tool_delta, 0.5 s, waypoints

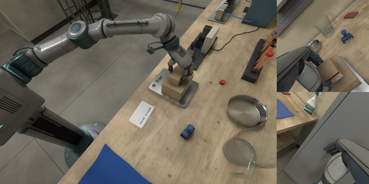R -586 426 -396, 0 100 0, 88 0 -47, 93, tips 15 -10 122, 21 103 119, 4 105 123, -13 105 119, -28 101 98. L 126 485 386, 0 100 0, -78 0 63, 43, tips 15 -14 122, 21 -72 123, 4 -72 123, -12 -72 119, -28 -71 108. Camera 621, -9 84 53, 99 11 0

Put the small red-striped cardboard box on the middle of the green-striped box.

R500499499500500500500 L499500510500500500485t501468490i500519496m500510497r500504499l500502500
